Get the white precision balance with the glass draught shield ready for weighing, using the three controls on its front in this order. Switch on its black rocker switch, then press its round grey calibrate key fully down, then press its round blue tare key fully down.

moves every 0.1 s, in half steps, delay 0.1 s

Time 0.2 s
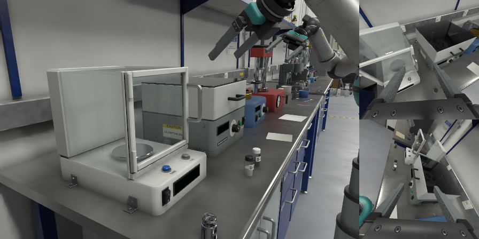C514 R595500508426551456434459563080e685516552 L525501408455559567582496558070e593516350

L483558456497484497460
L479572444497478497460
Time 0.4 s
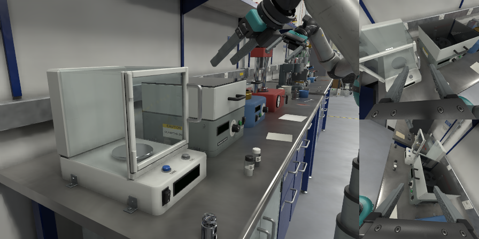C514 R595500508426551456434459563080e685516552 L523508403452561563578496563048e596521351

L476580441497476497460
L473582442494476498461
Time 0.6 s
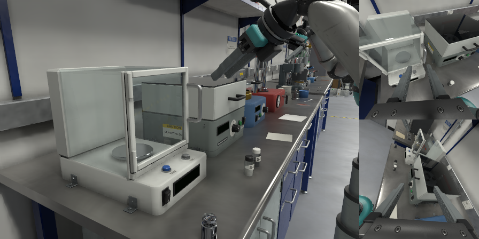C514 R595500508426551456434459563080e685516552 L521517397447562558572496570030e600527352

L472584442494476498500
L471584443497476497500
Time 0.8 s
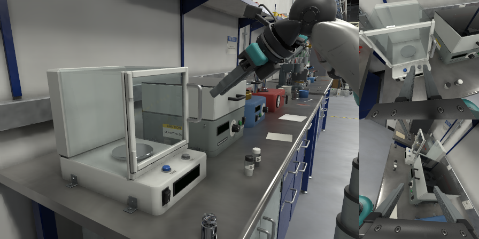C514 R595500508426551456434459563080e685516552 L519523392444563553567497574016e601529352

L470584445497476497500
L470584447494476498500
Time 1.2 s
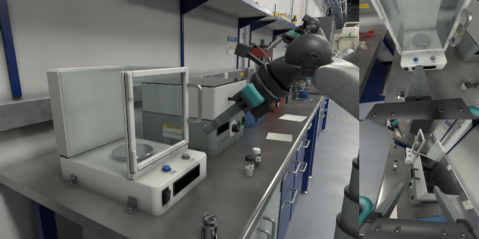C514 R595500508426551456434459563080e685516552 L511544379436566539551498586000e608537355

L466584450497476497500
L467578455496476499500
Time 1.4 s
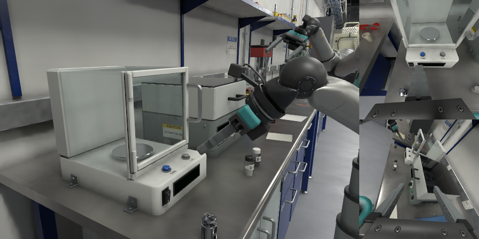C514 R595500508426551456434459563080e685516552 L508552374434567535545498589000e609538356

L473566463496480499500
L478552471496484499500
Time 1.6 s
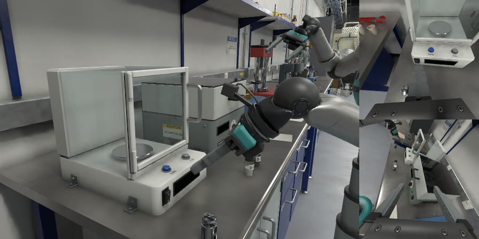C514 R595500508426551456434459563080e685516552 L504561369432568527536499593000e609540358

L486532480498490499500
hold
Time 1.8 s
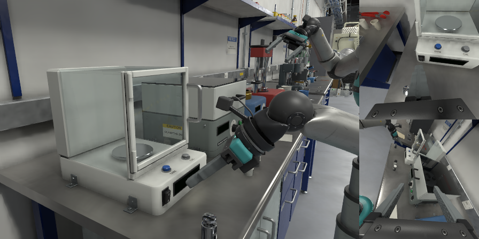C514 R595500508426551456434459563080e685516552 L502565367431569523532500595000e609541359

hold
hold
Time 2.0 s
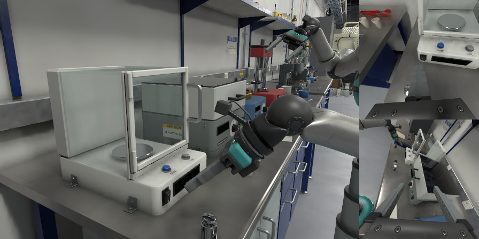C514 R595500508426551456434459563080e685516552 L502566366431568523532500595000e609541359

hold
L486524510
L474544521498500499500
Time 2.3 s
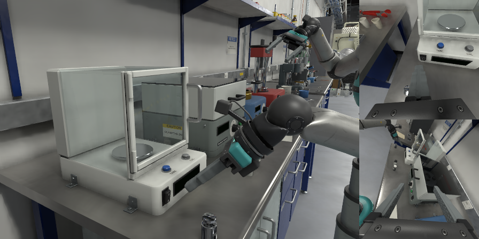C514 R595500508426551456434459563080e685516552 L502566367431568523532500595000e608541360

L467542522
L467528522500502500500
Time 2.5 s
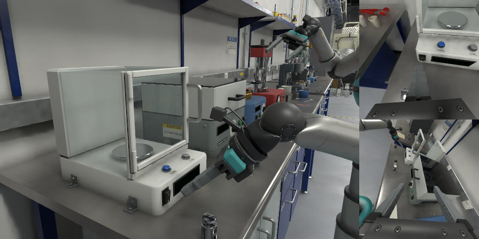C514 R595500508426551456434459563080e685516552 L499572369431569523532500595000e605542362

L468512521
L473504518
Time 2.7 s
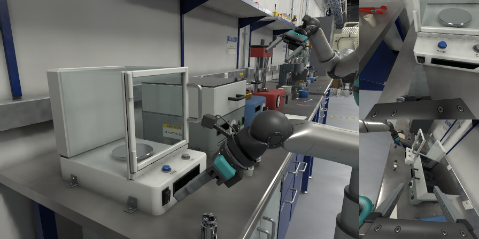C514 R595500508426551456434459563080e685516552 L495574372432569524533500595000e602542363

L483500511
hold
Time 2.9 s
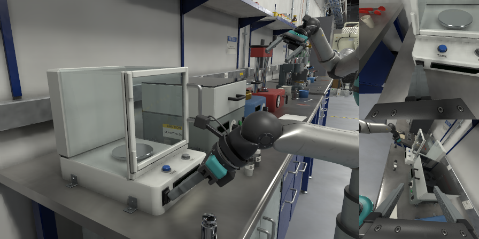C514 R595500508426551456434459563080e685516552 L493574373432569524533500595000e601541363

hold
hold
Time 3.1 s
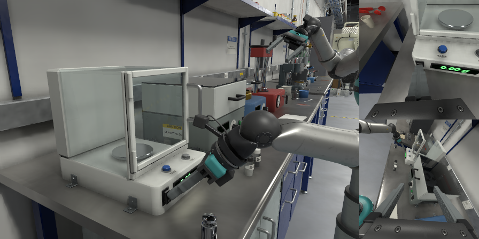C514 R595500508426551456435459563080e685516552 L493574373432569523532500595000e600541363

L514484503
L532466507e530508491
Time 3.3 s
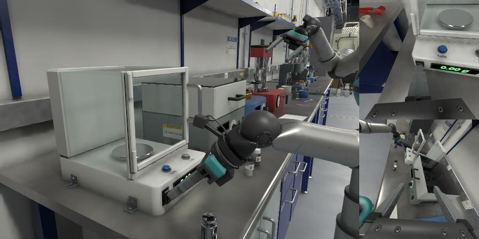C514 R595500508426551456434459563080e685516552 L493574373432569523532500595000e602541363

L536446529e523506493
L528438558498502499500e507502498
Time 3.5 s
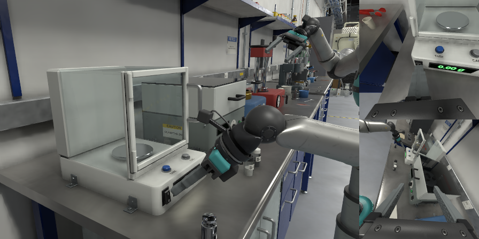C514 R594500508426551456434459563080e685516552 L497569374432569524533500595000e605542362

L516446582499502497500
L509460596
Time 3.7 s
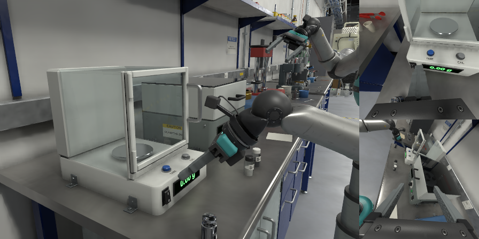C514 R595500508426551456434459563080e685516552 L500564380432569523533501594000e605542362

L505476601499502497500
L501490600499502497500
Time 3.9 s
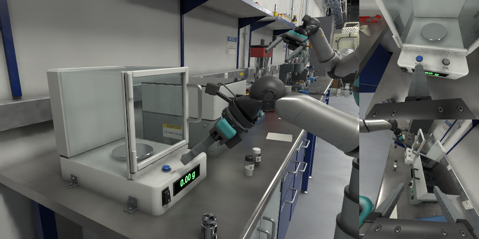C514 R595500508426551456434459563080e685516552 L501558393432570523533501594000e601543365

L498504586
L498516567501502498500
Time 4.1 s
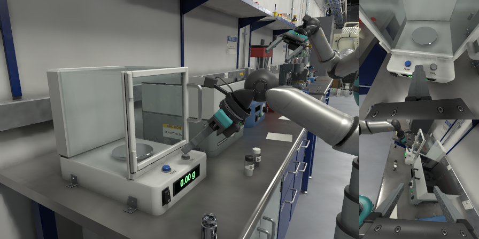C514 R595500508426551456434459563080e685516552 L501558401433571523534501594000e599543366

L501524540
L500530517
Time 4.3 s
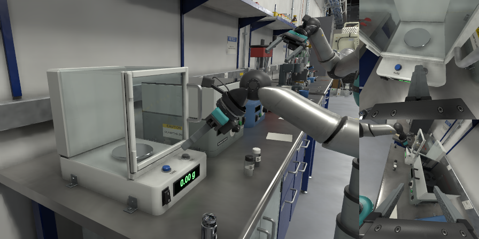C514 R595500508426551456434459563080e685516552 L501559408434571523534501594000e597544369

L501532504
L500528500
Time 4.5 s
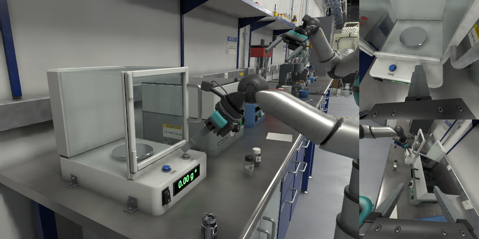C514 R595500508426551456434459563080e685516552 L501562411434571524534501594000e598545370

L500518500
hold
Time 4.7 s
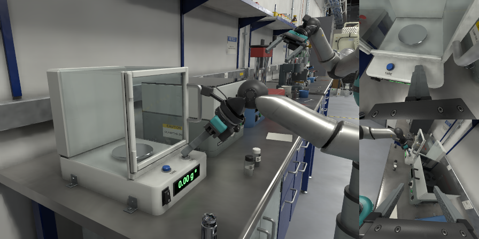C514 R595500508426551456434459563080e685516552 L501565411433571524534501594000e599546371

L500514500499500496500
hold
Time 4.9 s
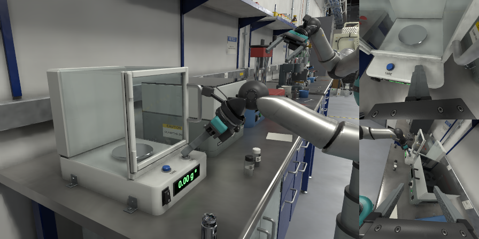C514 R595500508426551456434459563080e685516552 L501565411433570524534501594000e599546371

hold
L499492497
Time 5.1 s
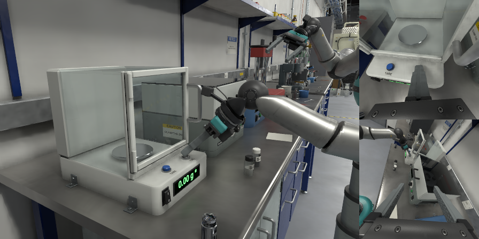C514 R595500508426551456434459563080e685516552 L501565411433570524534501594000e599546371

L494472487
L476460458500498500500e482482490
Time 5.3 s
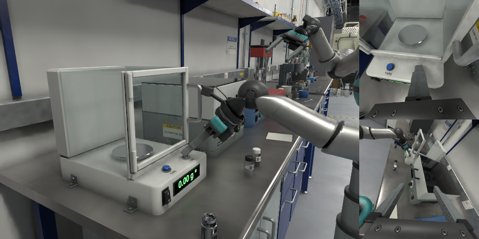C514 R595500508426551456434459563080e685516552 L501563410434571524534500594000e597544370

L462468432501498503500
L453490422502498505500
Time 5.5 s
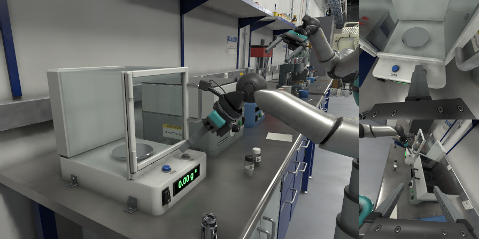C514 R595500508426551456434459563080e685516552 L499560407434571523534501594000e596543369

L450510425
L466524450501498503500
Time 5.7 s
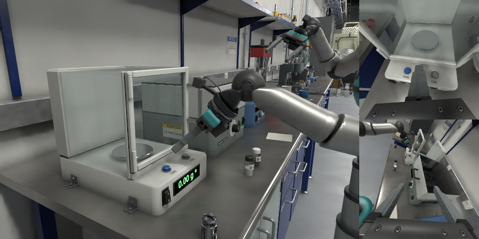C514 R595500508426551456434459563080e685516552 L492559396432570524533500594000e594540367

L486528480499498502500
L498530495
